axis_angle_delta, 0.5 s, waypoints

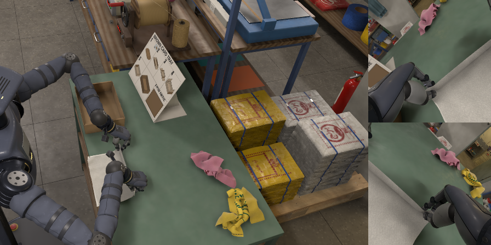R 504 -155 890, -7 0 -100, 99 13 -7, 0, tips 16 36 124, 26 47 125, 2 47 124, -10 43 56, -22 42 51. L 505 77 889, -7 0 -100, -99 14 7, 0, tips 15 -35 125, 26 -46 124, 8 -50 126, -10 -43 56, -22 -42 51. Base. Camera 224 -1038 2270, 33 62 -72, 93 -36 11

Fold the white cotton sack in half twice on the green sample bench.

right position: 7.4 -0.1 -1.9; rotation: -0.01 -1.00 0.01 11.0; thumb: 0.1 2.1 -0.8; index: -0.6 -1.1 -0.5; middle: 0.2 -0.8 -0.5; ring: 0.0 0.0 0.0; little: 0.0 0.0 0.0
left position: 7.4 0.0 -1.8; rotation: 0.00 -1.00 0.00 11.5; thumb: 0.3 -2.6 -1.0; index: -0.5 1.0 -0.4; middle: -0.4 1.2 -0.6; ring: 0.0 0.0 0.0; little: 0.0 0.0 0.0
base: 0.0 0.0 0.0
